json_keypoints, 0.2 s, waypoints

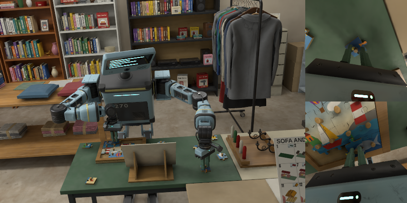R 337 -82 44, 3 3 -100, -13 -99 -3, 11. L 639 450 22, 0 1 -100, 66 -75 -1, 25. Base. Camera 1976 233 962, -93 -3 -38, -1 100 -6
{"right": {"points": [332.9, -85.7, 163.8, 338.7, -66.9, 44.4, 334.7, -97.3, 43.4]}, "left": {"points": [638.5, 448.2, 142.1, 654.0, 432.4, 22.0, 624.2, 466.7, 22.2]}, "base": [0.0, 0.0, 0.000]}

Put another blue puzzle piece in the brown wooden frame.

{"right": {"points": [333.8, -85.9, 163.8, 338.9, -72.5, 44.2, 336.1, -92.3, 43.5]}, "left": {"points": [638.8, 448.1, 141.1, 654.3, 432.4, 21.0, 624.5, 466.8, 21.3]}, "base": [-0.1, 0.2, 0.000]}
